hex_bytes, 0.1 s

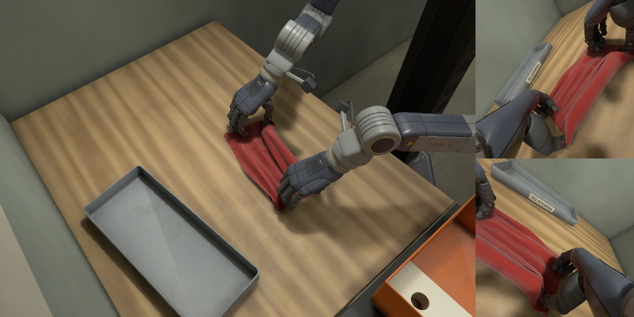R 8 736 626, 0 100 0, -88 0 -48, 49, tips 15 14 124, 21 77 125, 4 77 125, -13 78 121, -28 79 110. L 111 737 432, 1 100 0, 99 -1 12, 48, tips 15 -14 124, 21 -77 125, 4 -77 125, -12 -76 122, -28 -79 109. Base. Camera 1574, -4 81 58, 100 5 0

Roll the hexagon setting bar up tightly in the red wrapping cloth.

8008008008008008007B77FF8167FF80080080080080080080080080080080080080080080080080080083A800800800800800800800800800800800800800800800800800800
